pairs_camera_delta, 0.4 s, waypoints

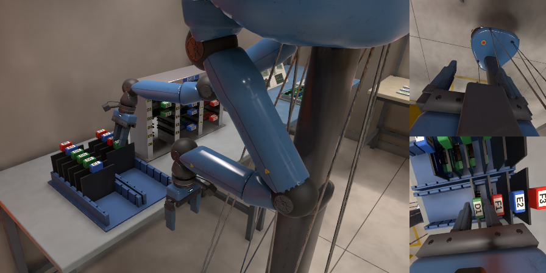R -346 19 1340, -27 94 19, -75 -33 57, 31. L -65 239 993, -5 89 45, 64 -32 70, 94. Base. Camera 792, 5 -89 -45

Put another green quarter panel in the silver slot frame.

R: position x=+0 y=+6 z=+3 rotation rx=-0.2 ry=-0.1 rz=+0.4 grip=-31 | L: position x=+0 y=+0 z=+0 | base forward=+0 left=+0 turn_left=+0.0
